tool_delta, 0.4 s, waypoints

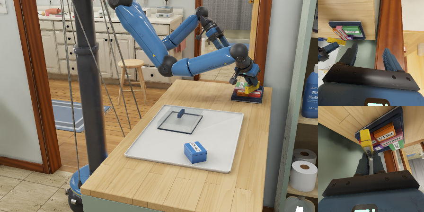R 418 510 1458, 45 75 49, -74 0 68, 16. L 338 424 1756, 54 77 -35, 55 0 84, 70. Base. Camera 611, -1 39 92, 100 2 0

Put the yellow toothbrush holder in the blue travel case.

R418518579469500465484 L500500500 B500500500
